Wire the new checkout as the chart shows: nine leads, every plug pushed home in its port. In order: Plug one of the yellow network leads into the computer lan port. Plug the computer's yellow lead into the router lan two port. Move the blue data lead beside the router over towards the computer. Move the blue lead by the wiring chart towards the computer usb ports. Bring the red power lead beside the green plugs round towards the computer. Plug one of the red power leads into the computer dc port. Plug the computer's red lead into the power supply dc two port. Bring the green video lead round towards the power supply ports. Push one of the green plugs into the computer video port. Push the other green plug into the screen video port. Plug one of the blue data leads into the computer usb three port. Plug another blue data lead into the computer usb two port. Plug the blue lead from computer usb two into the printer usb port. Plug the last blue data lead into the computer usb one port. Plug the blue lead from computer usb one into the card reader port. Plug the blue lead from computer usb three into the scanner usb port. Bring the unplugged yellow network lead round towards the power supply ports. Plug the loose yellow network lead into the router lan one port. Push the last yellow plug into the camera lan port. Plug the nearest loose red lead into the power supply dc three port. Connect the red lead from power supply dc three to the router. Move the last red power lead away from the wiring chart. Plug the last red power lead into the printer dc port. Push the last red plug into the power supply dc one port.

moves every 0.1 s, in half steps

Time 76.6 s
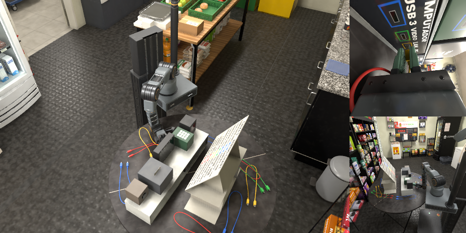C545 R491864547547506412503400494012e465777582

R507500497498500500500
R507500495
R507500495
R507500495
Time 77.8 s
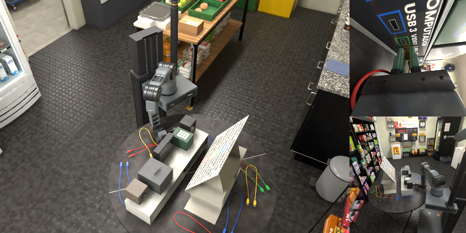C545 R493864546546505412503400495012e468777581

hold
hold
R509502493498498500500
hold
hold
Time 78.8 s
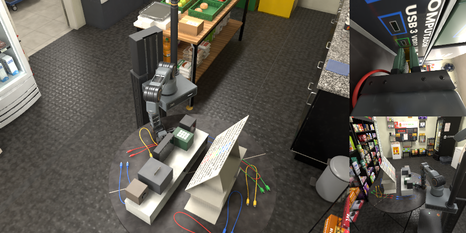C545 R493864546547504412502400497012e468778581

hold
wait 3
R511500492
hold
hold
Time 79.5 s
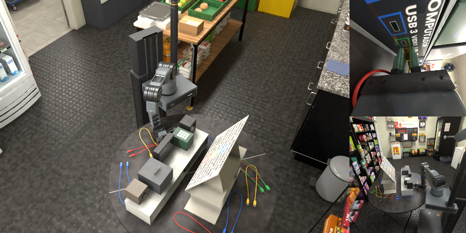C545 R493864546546504412502400497012e468778581

R512502490
hold
hold
hold
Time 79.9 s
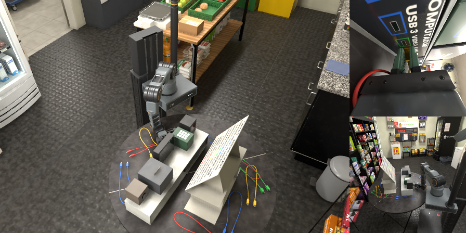C545 R493864546547504412502400497012e468778581

hold
hold
R511500492
R509500493
R507500495
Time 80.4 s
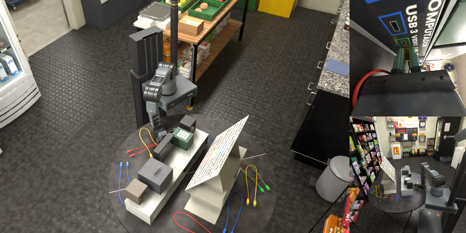C545 R493864546547504412502400497012e468778581

R505500497
R502500498
R500500498
R498500500
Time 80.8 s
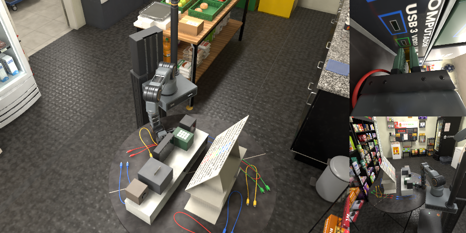C545 R493864546548504412502400497012e467778581

R498500502
hold
R498500502
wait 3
R498502500498502502514
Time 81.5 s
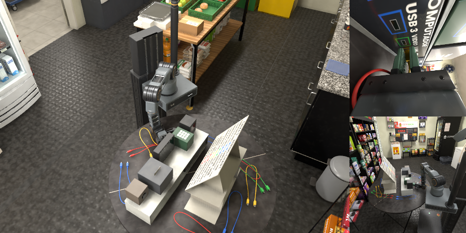C545 R493864546548504413502400497012e467778581

R500502500498502502510
hold
hold
hold
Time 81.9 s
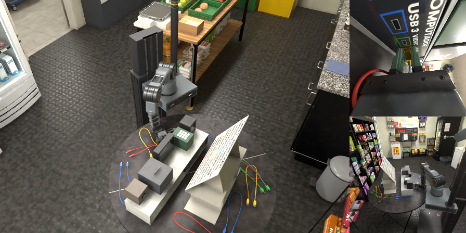C545 R493864546548503412503400498021e467779581

hold
hold
hold
hold
R500496512
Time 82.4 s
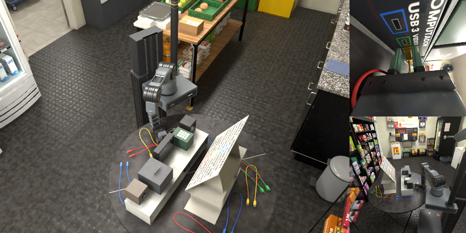C545 R493864546547503412503400498022e467779581

R500494524
R495490530505502495500
R490484527512502490504
R485478516519504485500
